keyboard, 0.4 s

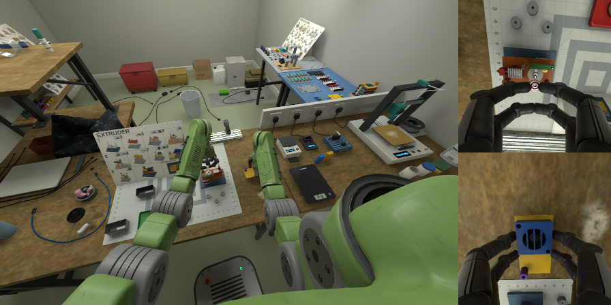R 147 746 470, 0 100 0, 22 0 -97, 54, tips 18 -35 146, 18 35 146, -18 35 146, -18 -35 146. L -115 676 463, 0 100 0, -96 0 -27, 9, tips 18 12 131, 18 -13 130, -18 -6 130, -18 6 130. Base. Camera 789, 0 78 63, 100 0 0

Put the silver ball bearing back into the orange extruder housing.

R> x15 L> a1 f20 x9
